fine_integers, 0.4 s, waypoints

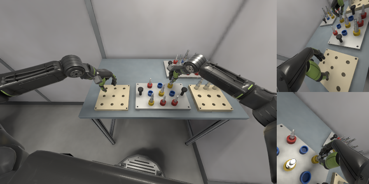R 609 -114 91, 0 1 -100, 95 31 1, 8, tips 15 35 124, 23 58 125, 5 59 124, -10 43 56, -22 42 51. L 448 245 127, 1 -1 -100, -90 43 -1, 46, tips 15 -16 124, 23 -78 126, 7 -77 125, -10 -41 66, -21 -39 59. Base. Camera 98 15 551, 62 11 -77, 18 -98 0
60937,-11389,9102,18495,25393,99,826,1463,3527,12399,2298,5834,12516,547,5874,12434,-1006,4340,5580,-2190,4191,5119,44784,24523,12668,-16790,26552,-157,4609,1504,-1637,12430,2342,-7753,12555,687,-7738,12536,-1014,-4053,6593,-2101,-3912,5919,0,0,0

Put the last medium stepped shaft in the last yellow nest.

60973,-11401,10507,18531,25420,71,1906,1460,2712,12423,2353,6677,12586,542,6641,12495,-1012,4304,5668,-2152,4190,5122,44807,24548,12650,-16729,26583,-213,4620,1473,-1565,12476,2340,-7817,12549,684,-7807,12523,-1019,-4055,6612,-2108,-3917,5890,19,-28,3
